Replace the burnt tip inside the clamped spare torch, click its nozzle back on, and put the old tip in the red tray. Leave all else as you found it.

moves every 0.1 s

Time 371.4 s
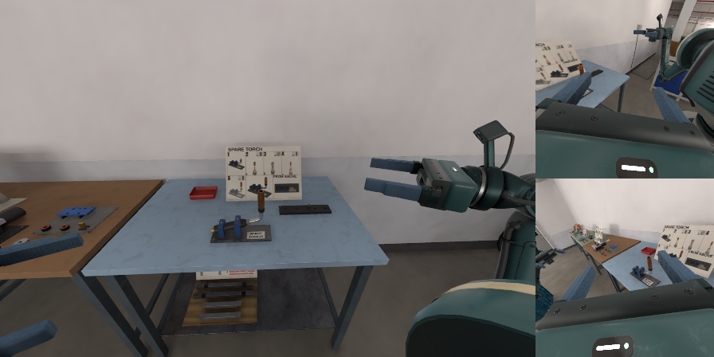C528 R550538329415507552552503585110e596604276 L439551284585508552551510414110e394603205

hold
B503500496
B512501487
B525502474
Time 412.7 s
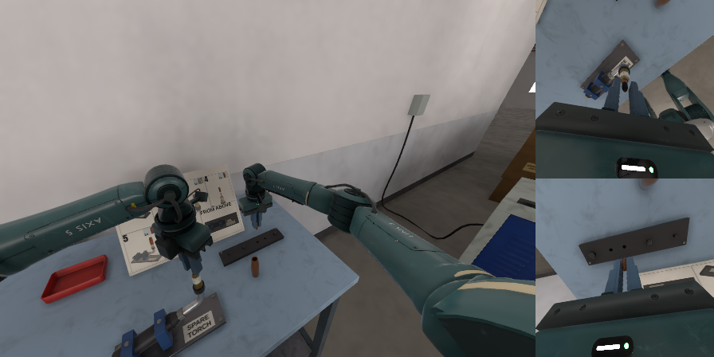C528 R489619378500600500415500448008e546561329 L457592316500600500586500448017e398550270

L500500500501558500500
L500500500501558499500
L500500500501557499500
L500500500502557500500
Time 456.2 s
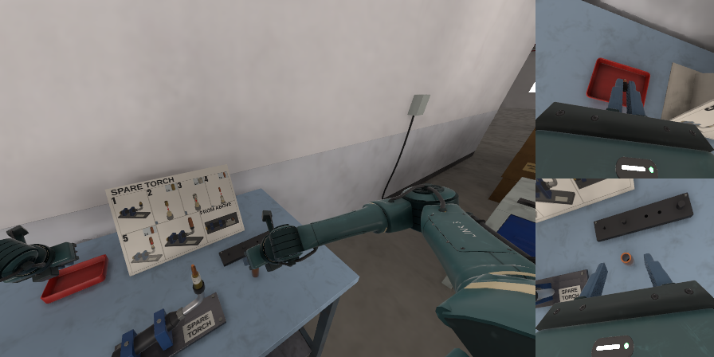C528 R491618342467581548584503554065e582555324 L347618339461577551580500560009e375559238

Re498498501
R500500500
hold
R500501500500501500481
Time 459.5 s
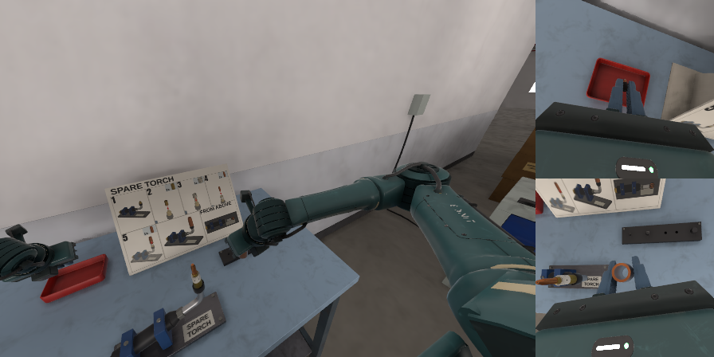C528 R480599337460581543574501567026e575544327 L347617339461577551580500560009e375559237

R483459470500490500500
R481461468500490500500
R480466465500490500500
R480475465500490500500
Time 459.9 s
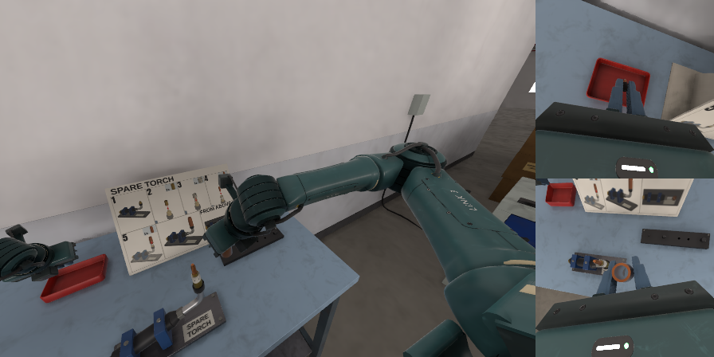C528 R472580322454581536562500578026e568534329 L347617339461577551580500560009e375559237

R481485467499492501500
R485493474499494501500
R490497482500496500500
R495499491
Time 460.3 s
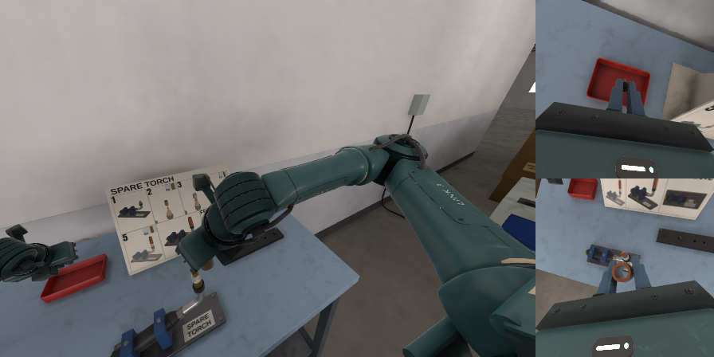C528 R466576311450581531555501584026e559531330 L347618339461577551580500560009e375559237

R498500497500499500500
R500500500
hold
R499500500
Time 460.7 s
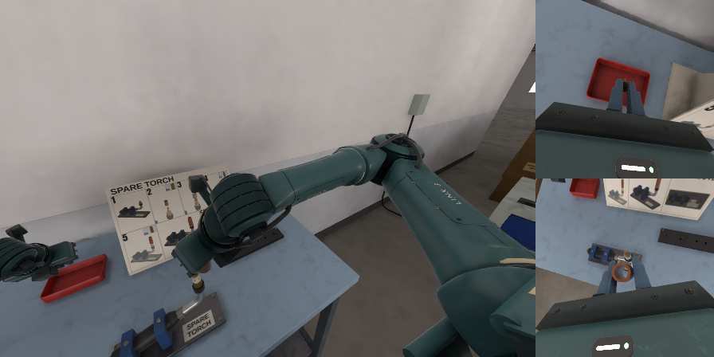C528 R465576310450581531554501584026e558531330 L347617339461577551580500560009e375559237

R495501503
R490502507
R484503511e489499501
R480504512
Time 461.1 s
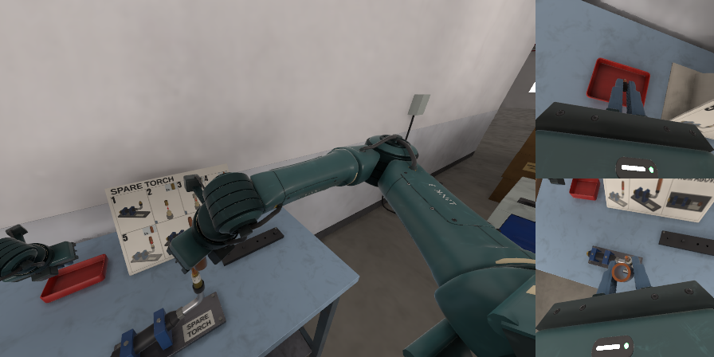C528 R461577313450581531554501584026e556532330 L347618339461577551580500560009e375559237

R481508511
R486514509
R492518505
R498521502
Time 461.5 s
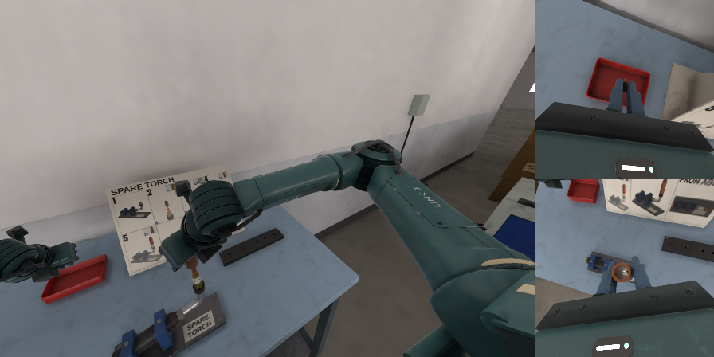C528 R455583316450581531554501584026e551535331 L347618339461577551580500560009e375559238

R500519500
R501515500
R500508499
R500503500
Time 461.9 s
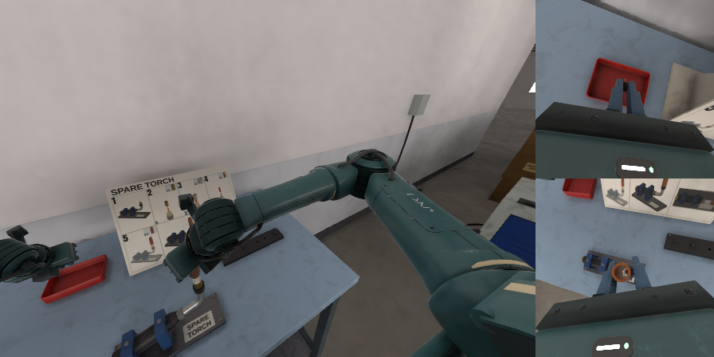C528 R455590316450581531554501584026e551540331 L347618339461577551580500560009e375559238

R500500500
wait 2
R500500500
R500502500
R500504501
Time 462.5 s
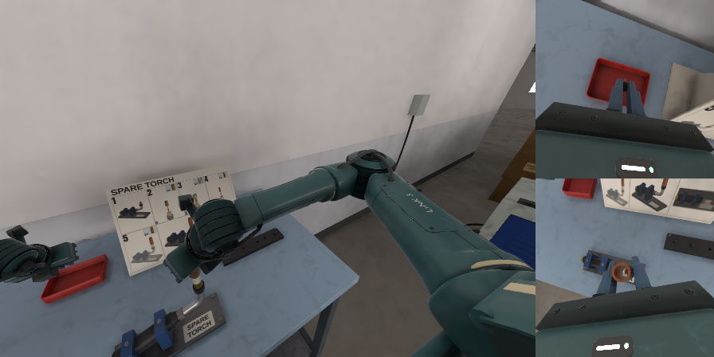C528 R455590316450581531554501584026e551540331 L347618339461577551580500560009e375559238

R500505500
R500505500
R500506499
R500506500
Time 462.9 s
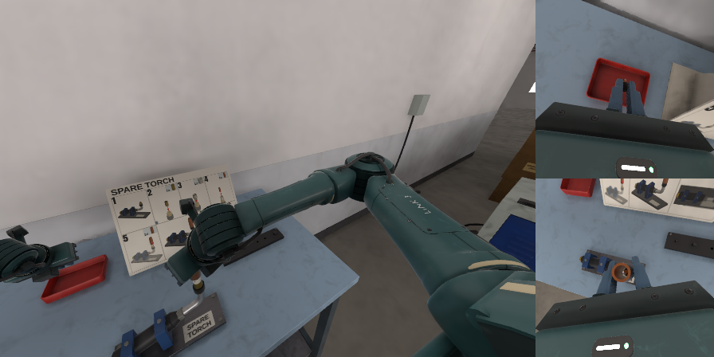C528 R455592316450581531554501584026e551541331 L347618339461577551580500560009e375559238

R500505500
R500505500
R500506500
R500506500e499500500
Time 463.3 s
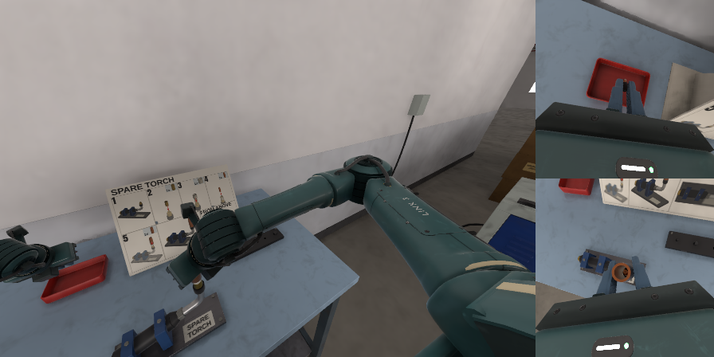C528 R455594316450581531554501584026e550543331 L347618339461577551580500560009e375559238

R500506500
R500506499
R501506499
R501505500
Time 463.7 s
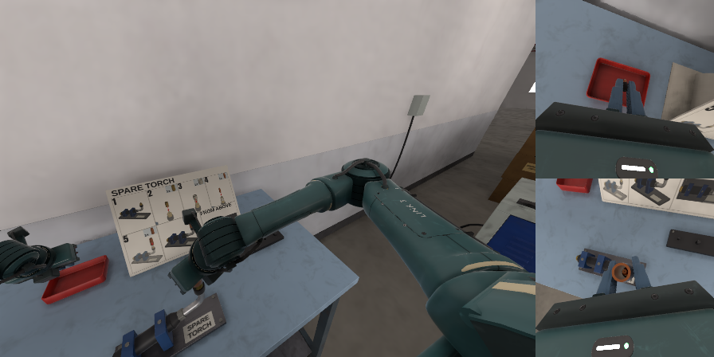C528 R455598316450581531554501584026e550545331 L347619339461577551580500560009e375560238

R501506500
R500507499
R501507498
R501507498
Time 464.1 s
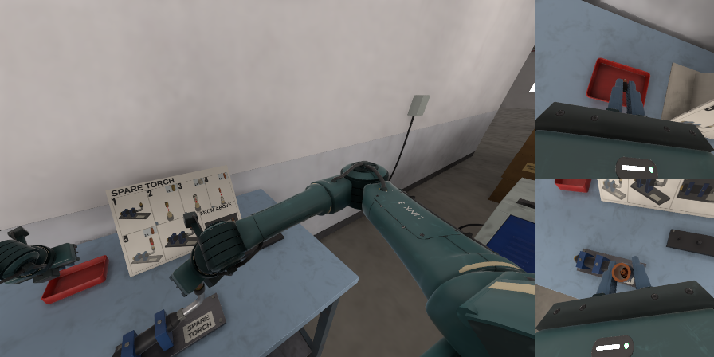C528 R455600317450580532554501584026e550546331 L347619339461577551580500560009e375559238

R501507498
R501508498
R501509498
R501511498
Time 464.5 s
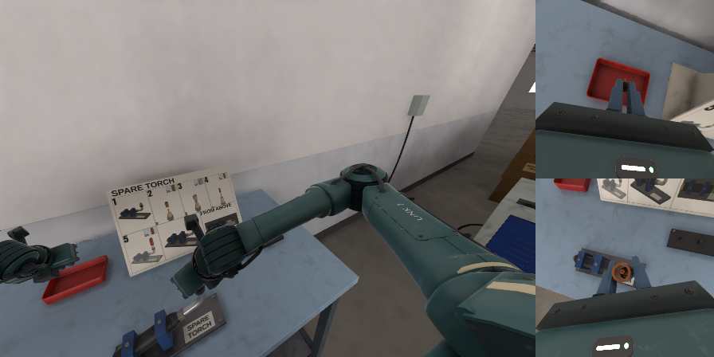C528 R455602317449580532554501584026e550547331 L347619339461577551580500560009e375560238

R501512498
R501512498
R501514498
R500500499499500499500
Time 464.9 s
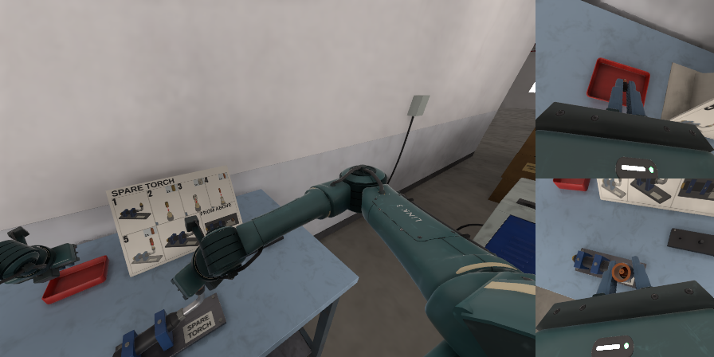C528 R455603317449580532554501584026e550548331 L347619339461577551580500560009e375560238

hold
hold
hold
hold
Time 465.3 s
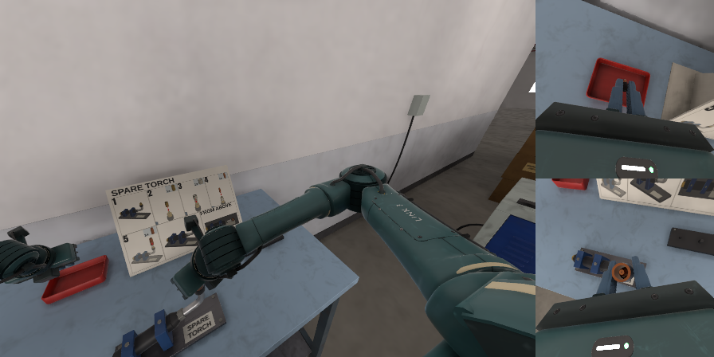C528 R455602317450581532554501584026e550548331 L347619339461577551580500560009e375560238

hold
R501499498
R501498498
R501497498
hold
hold
R500499499500500500500
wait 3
R500500500
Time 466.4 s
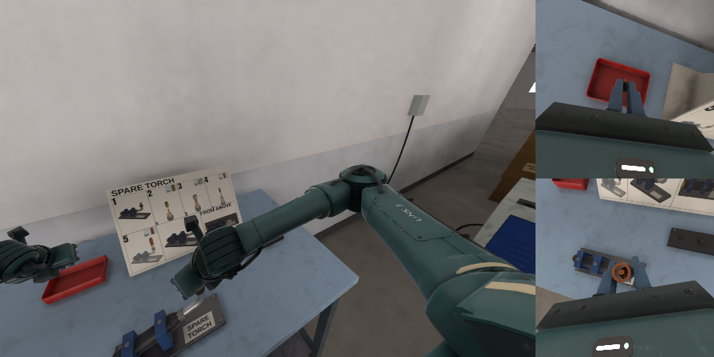C528 R455603317450580532554500584026e550548331 L347619339461577551580500560009e375559238

hold
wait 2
R500500500500500500529 L499506501
L498513501
L497520502
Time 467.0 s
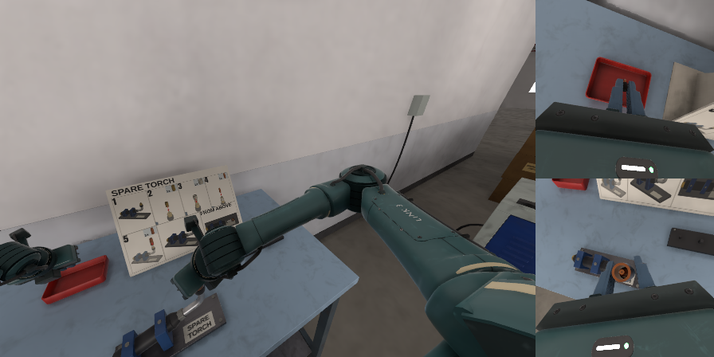C528 R455603317450580532554500584038e550548331 L347622339461577551580500560009e376561238

L496524503
L496527503
L496526503
L497522502
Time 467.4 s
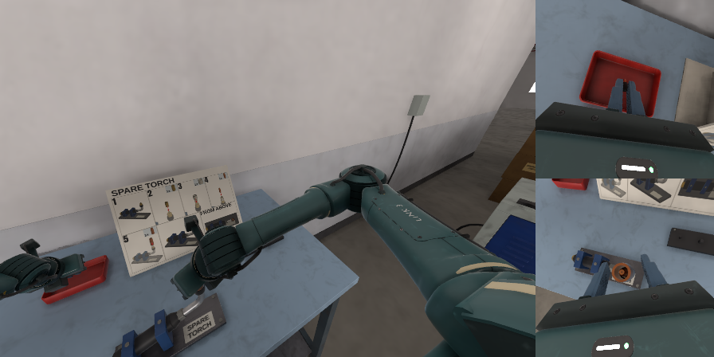C528 R455603317450580532554500584055e550548331 L345632340462577551580500560009e379566242

L497516502500500500517
L498509501
hold
hold
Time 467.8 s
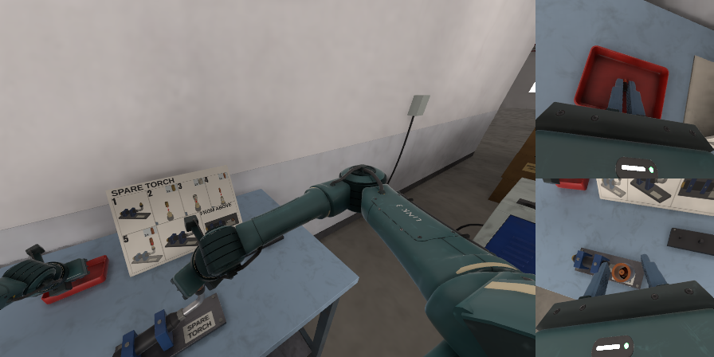C528 R455603317450580532554500584055e550548331 L345637341462577551580500560009e381568244

hold
hold
hold
hold
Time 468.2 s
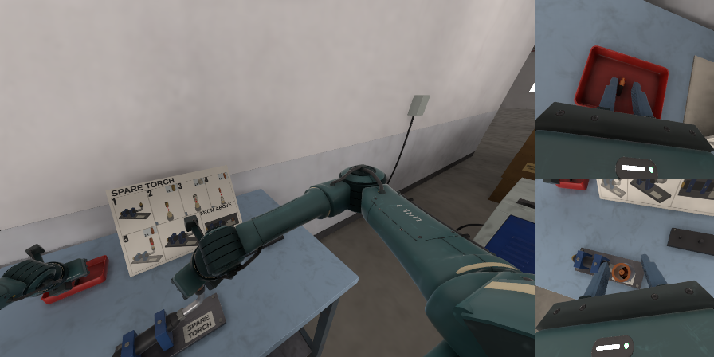C528 R455603317450580532554500584055e550548331 L345637341462577551580500560026e381568244

R500499500500500500510 L500499500500500500540
R500492499499500500500 L500493500
R501482499 L500485500
R501471499 L500475500
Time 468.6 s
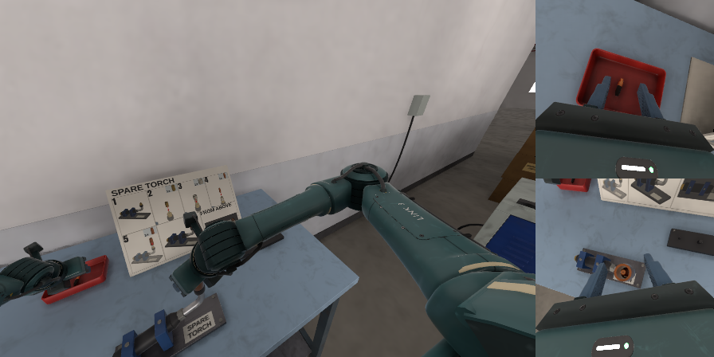C528 R455599316450581531554501584065e550546331 L345634341462577551580500560052e380567243

R501463499 L501467499
R504456497e505473499 L504460494
R511454493e510471498 L510457487
R521458486e517474497 L517461478
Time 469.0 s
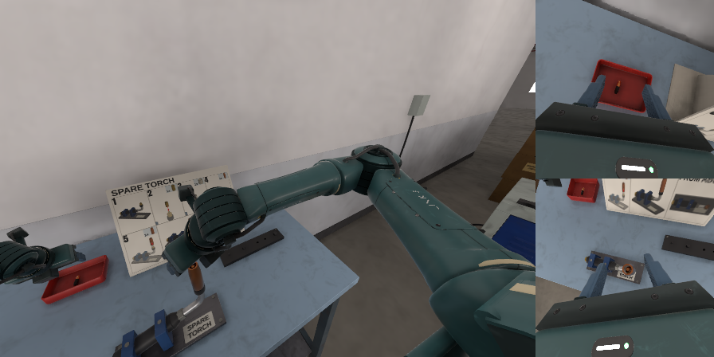C528 R457582315450581531554501584065e553536331 L347618338461577551580500560066e375560237

R530465480 L522468472
R532473479 L522476470e489486469
R530479481 L520481473e492487474
R523486486 L516487479
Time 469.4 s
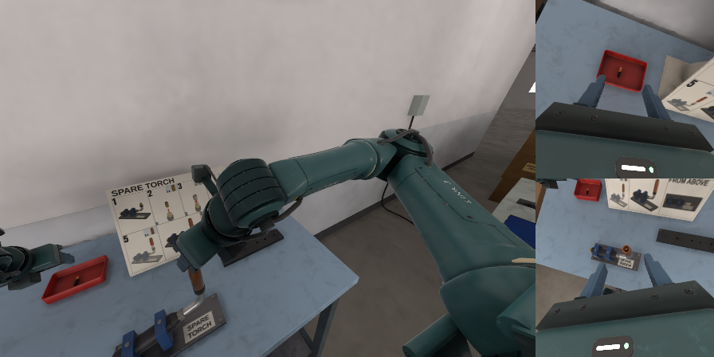C528 R470569307450581531554501584065e562528329 L355607327461576551580500561066e370554224

R515491491 L511492486
R507495496 L505496493
hold
hold
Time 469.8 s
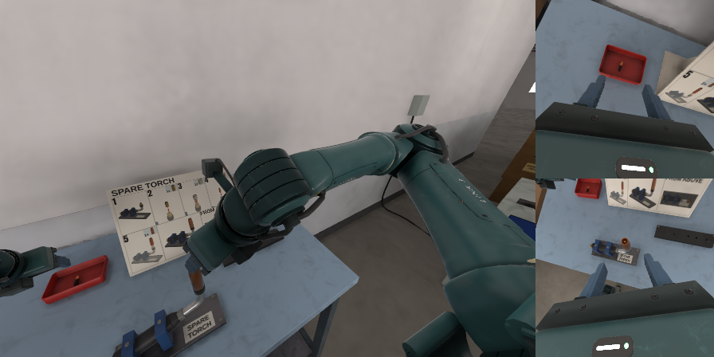C528 R474567305450581531554501584065e565527328 L358604323461577551580500561066e369552221

R500501500
hold
hold
hold
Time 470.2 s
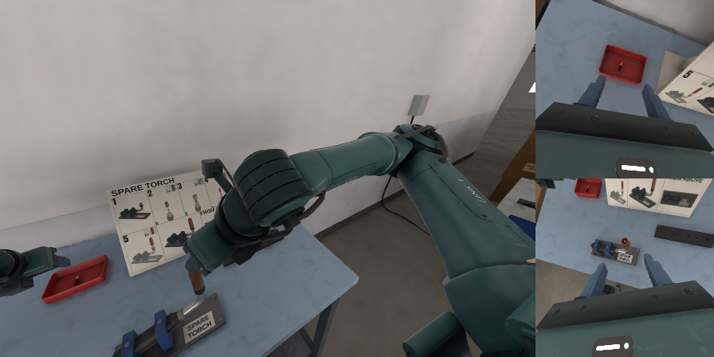C528 R474567305450581531554501584065e565527328 L358604323461577551580500561066e369552221

hold
hold
hold
hold
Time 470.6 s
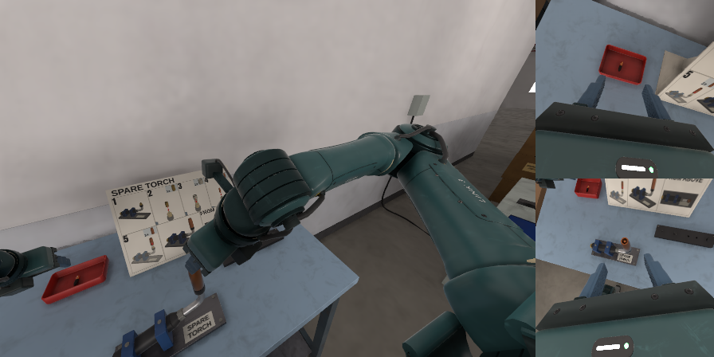C528 R474567305450581531554501584065e565527328 L358604323461577551580500561066e369552221

done
